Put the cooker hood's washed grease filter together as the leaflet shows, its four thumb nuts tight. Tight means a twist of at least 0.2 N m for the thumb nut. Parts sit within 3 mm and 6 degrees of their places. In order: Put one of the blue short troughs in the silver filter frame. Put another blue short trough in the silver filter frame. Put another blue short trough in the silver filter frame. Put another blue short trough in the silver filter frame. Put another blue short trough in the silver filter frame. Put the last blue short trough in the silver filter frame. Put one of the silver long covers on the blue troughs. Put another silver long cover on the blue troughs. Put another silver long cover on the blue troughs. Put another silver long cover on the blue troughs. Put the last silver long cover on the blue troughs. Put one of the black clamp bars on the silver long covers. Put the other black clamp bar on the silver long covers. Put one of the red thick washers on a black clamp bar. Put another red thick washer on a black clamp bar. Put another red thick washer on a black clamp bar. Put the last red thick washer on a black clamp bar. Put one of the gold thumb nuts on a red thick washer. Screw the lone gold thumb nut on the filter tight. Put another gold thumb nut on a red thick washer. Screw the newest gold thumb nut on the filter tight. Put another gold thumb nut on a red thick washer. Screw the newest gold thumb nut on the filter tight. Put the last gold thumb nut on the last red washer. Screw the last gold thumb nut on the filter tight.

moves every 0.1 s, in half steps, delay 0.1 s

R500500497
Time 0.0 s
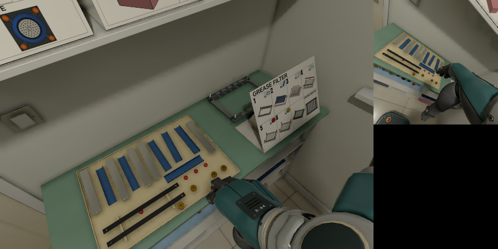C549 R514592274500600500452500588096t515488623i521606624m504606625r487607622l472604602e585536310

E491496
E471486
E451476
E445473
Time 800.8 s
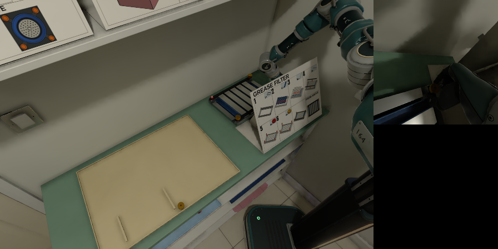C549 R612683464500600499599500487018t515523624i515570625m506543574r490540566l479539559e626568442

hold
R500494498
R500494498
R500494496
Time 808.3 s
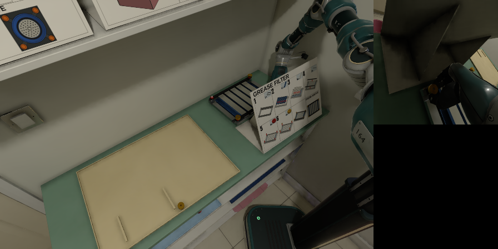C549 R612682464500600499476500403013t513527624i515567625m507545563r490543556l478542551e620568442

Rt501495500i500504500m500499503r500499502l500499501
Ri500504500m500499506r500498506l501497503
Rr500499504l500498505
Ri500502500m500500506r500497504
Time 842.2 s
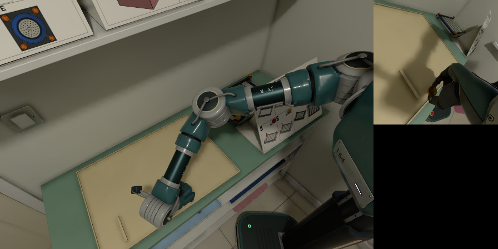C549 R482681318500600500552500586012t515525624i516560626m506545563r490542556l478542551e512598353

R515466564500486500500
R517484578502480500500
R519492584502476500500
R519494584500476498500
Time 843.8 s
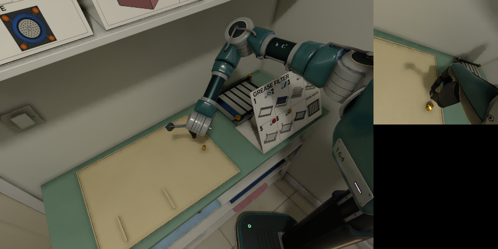C549 R496672388501600500492500600000t516537622i518549623m506545563r490543556l478542551e541578413

Rt499499502r500498508
R502500496t500504501i500496500l500500502
Rt500507500
hold
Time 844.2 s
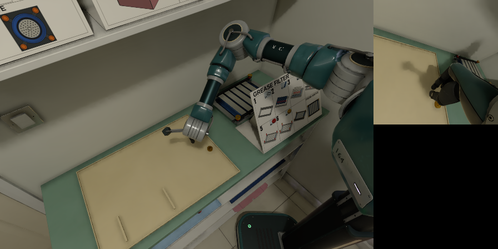C549 R494672381501600500496500600000t515536625i517552626m506544574r490540566l479539560e536578409

Rt500506500
Rt500501500i500504501
Rt500487502i499514503
Rt500474502i498534502
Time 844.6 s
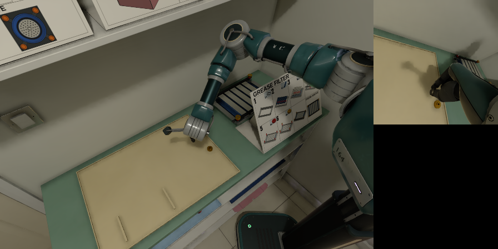C549 R495672381501600500496500600000t515539625i516553626m506544574r490540566l479539560e537578409

Rt501457499i499546498
Rt501465498i500535497
Rt500475497
Rt500487497i500514496
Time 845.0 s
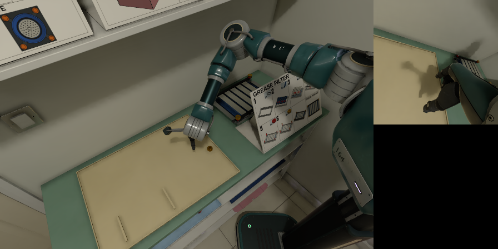C549 R495672381501600500496500600057t516497626i515595627m506544574r490540566l479539560e537578409

hold
Rt500496499
hold
Rt500501500i500498500
R510504498500496500500t500507501i500492501
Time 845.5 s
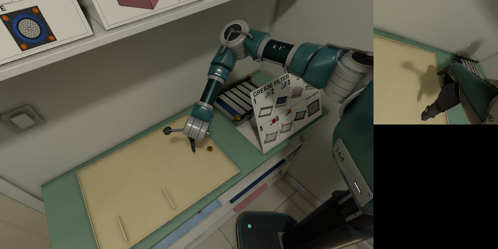C549 R495672381501600500496500600070t515488623i515603625m506544574r490540566l479539560e537578409

R520510498500490500500t500512501i500488500
R534518499500480500500t500514500
R544524501500472502500t500512495e534522525
R550528499500468502500t500512488i500495490e538526527
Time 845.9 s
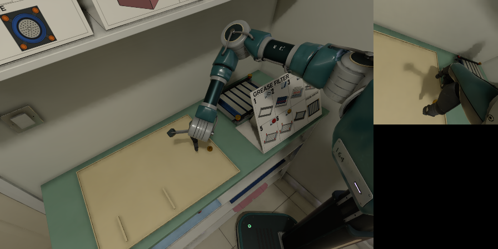C549 R498675381501600500488500599052t515500624i515589626m506544574r490540566l479539560e538579411

R552530499500468502500t500512484i500489483
R550538497500474500500t501510487i501489484
R548546497500480500500i501491491e526534512
R534544497500488500500i500497497e522536510
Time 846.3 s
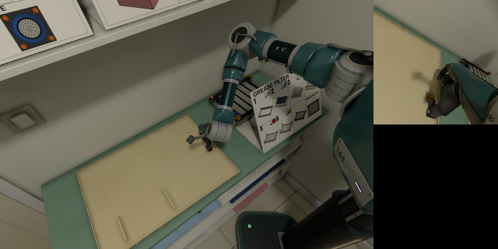C549 R508682381500600500467500594030t516515609i516578610m506544574r490540566l479539560e545583415

R522532498t500503499
R510516498t500504499i501498499m500500499r500500499l500500499
Rt500501500i500499500m500500501r500501500l500500499
Ri500499500m499500500
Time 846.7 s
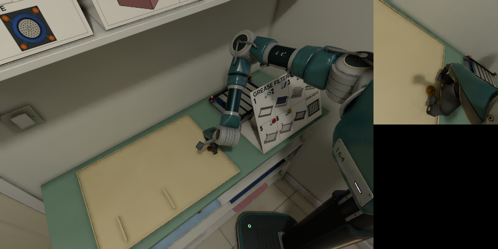C549 R513689381500600500462500592024t516520606i516575607m506544574r490540566l479539560e547589416

Rt500502500i500497500m500500499r500500499l500500499
Rt500499500i500500501m500499500r500499500l500500501
Rt500502500i500498500m500500499r500500499l501500500
R502500498t500499500i500501500m500500501r500500501l500500501
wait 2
R502504498
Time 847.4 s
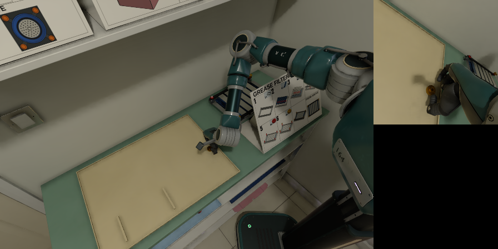C549 R514689381500600500462500593023t516520606i517573607m506544574r490540566l478539560e547589416

R502512496
R502518496
R500520496
R502518498
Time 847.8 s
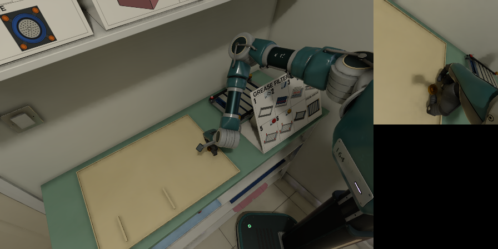C549 R513692381500600500462500593023t516520606i517573607m506544574r490540566l478539560e546590415

R502512500
R502508498
R502506498
hold
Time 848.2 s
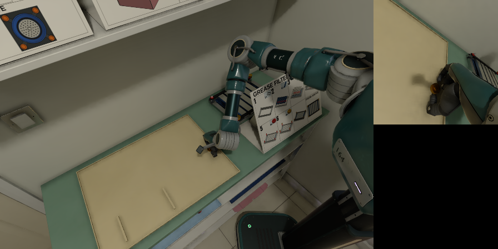C549 R513695381500600500462500593023t516520606i517573607m506544574r490540566l478539560e546592414

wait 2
R502500498
R502502498
R502504498
hold
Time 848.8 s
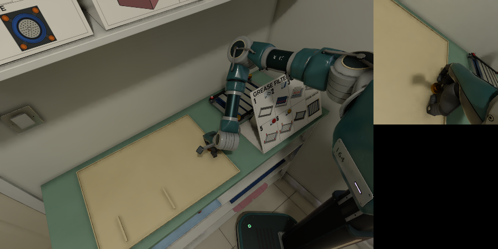C549 R513696381500600500462500593023t516520606i517573607m506544574r490540566l478539560e546592414

R502502498
hold
R500502498
hold
hold
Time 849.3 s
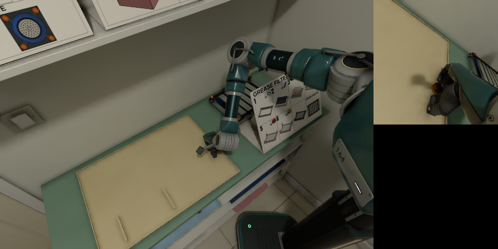C549 R513696381500600500462500593023t516520606i517573607m506544574r490540566l478539560e545593414

Ri500501501
Rt500501500
hold
Ri499501502
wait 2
Rt500504500i500496501
R504502498500500500500t501505500i501495500
R504500498
Ri501495500
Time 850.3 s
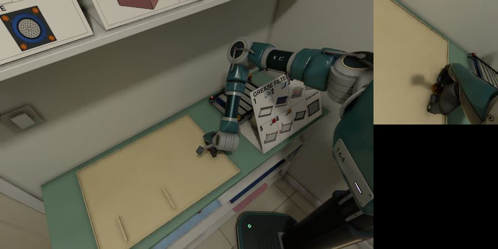C549 R513696381500600500462500593018t517524606i517570607m506544574r490540566l478539560e545593414

Rt500501500i500496500
Rt500502500i500496500
Rt500503500i500496500
Rt500499500i500499500
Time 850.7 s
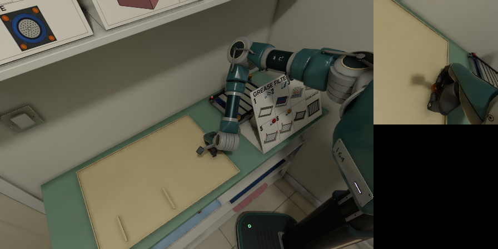C549 R514696381500600500462500593013t517526606i518565607m506544574r490540566l478539560e545593414

Rt500501499i500498499m500500499r500500499l501500499
Rt500503498i501496498m500500497r500500497l501500497
hold
R502498498t500504499i501495499m500500497r500500497l501500497
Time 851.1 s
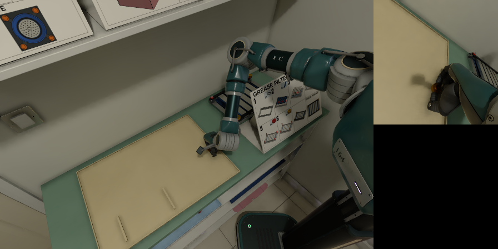C549 R514696381500600500462500593012t517527606i518564607m506544573r490540565l479539559e545593414

Rm500500497r500500497l501500497
R502498498m500500497
R502496498i501495498m500500497r500500497l500500498
R502494498m500500497r500501497l500500498
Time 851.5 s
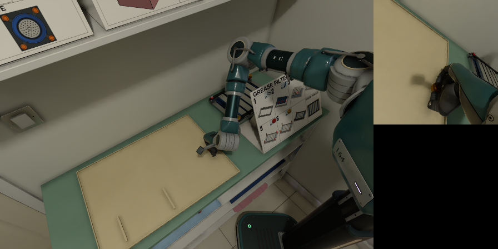C549 R514696381500600500462500593011t518528606i518565608m506544569r490540561l480539555e545593414

R502490498
R502488498m500500497r500501498l500501498
R502486498
R502488498
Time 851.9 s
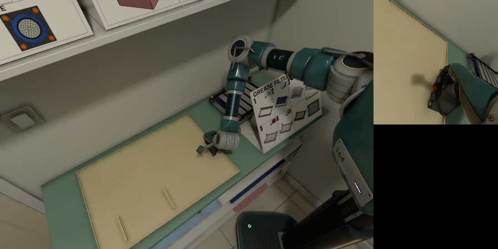C549 R514694381500600500462500593011t518528606i518565608m506544566r490541558l479539553e546592414

Rm500501498r500501498l500501499
R500496500
hold
R502498498i501494497r499502499l500501500
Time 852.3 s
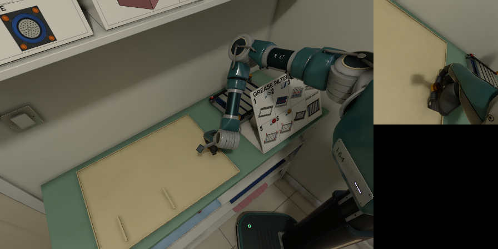C549 R514693381500600500462500593011t518528606i518565608m506545563r490542556l479541551e546591415

R502498496502498500500
R498498492504494496500
R496498488506490492500
R492496482510484490500
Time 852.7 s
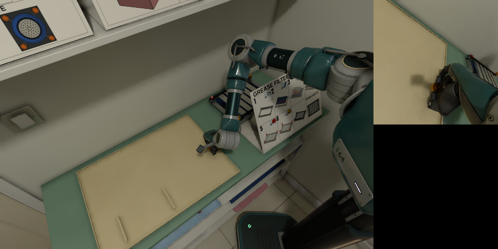C549 R513693381501600501460499592011t518528606i518565608m506545563r490543556l478542551e546591414

R492496480512478486500
R492496478514478484500
R490498478514478484500
R488496478512478484500
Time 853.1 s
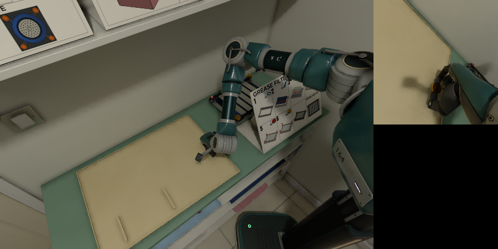C549 R512692377510599510448497585011t518528606i518565608m506545563r490543556l478542551e540591410

R490496478512478484500
R492496478514476486500
R490496478514476486500
R490496478514478486500
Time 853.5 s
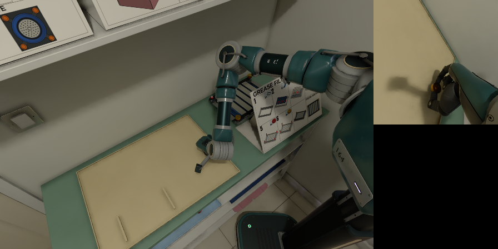C549 R509692373519596521434497575011t518528606i518565608m506545563r490543556l478542551e533591404

R490496478512478484500
R490496476512478484500
R490496476514478486500
R490498474518480488500
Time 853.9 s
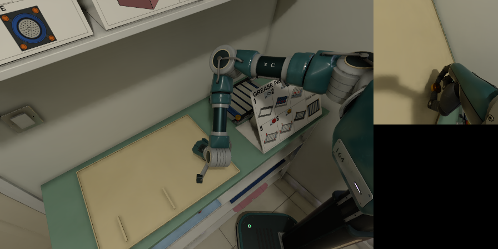C549 R507691370525591534422499563011t518528606i518565608m506545563r490543556l478542551e527591397

R488498472520482490500
R488498472522482490500
R488498472524482492500
R486498472524480492500
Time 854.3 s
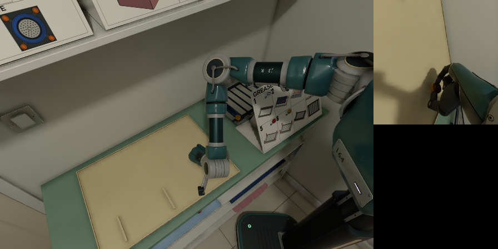C549 R504690365527582550414498551011t518528606i518565608m506545563r490543556l478542551e521592387

R487498470522480492500
R487498470522482492500
R488500472522482492500
R486500474522482492500
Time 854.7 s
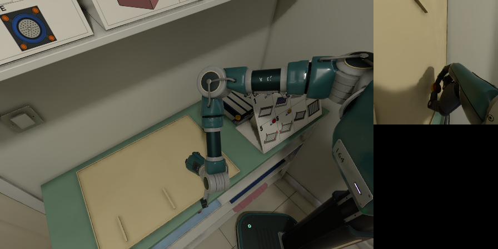C549 R501690360524571566407497538011t518528606i518565608m506545563r490543556l478542551e516595375

R486498474522482492500
R488498472524482492500
R490500474524484492500e499524458
R492500478524488492500e503532468
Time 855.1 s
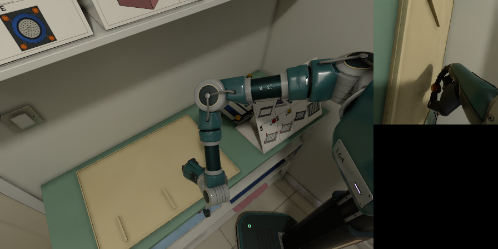C549 R497689355519557580403498524011t518528606i518565608m506545563r490543556l478542551e514597363

R496502486526492492500e505530464
R500504490528496494500
R500504492530498495500
R502504494530498495500
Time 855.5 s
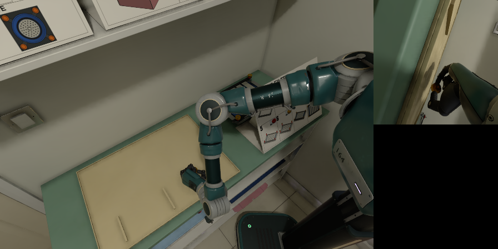C549 R495689353517540590402500518011t518528606i518565608m506545563r490543556l478542551e515603355

R502502494528500496500
R502502496520500498500
R502500496512500498500
hold
